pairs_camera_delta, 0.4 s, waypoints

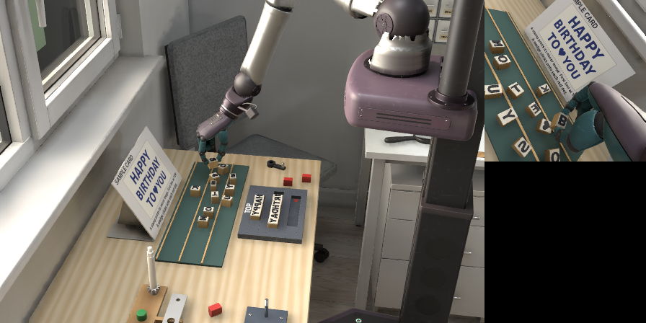R -85 -7 1789, 0 86 51, -93 19 -32, 11, tips 15 29 124, 15 65 125, 7 45 63, -10 42 56, -22 42 51. Base. Camera 986, 0 -86 -51

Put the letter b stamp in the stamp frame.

position x=+36 y=+9 z=-15 rotation rx=-0.1 ry=-27.5 rz=-16.8 grip=-11 thumb thumb_x=+1 thumb_y=+12 thumb_z=-4 index index_x=+2 index_y=-12 index_z=-4 middle middle_x=+0 middle_y=+0 middle_z=+1 ring ring_x=+0 ring_y=-1 ring_z=+1 little little_x=+0 little_y=+0 little_z=+0 | base forward=+0 left=+0 turn_left=+0.0
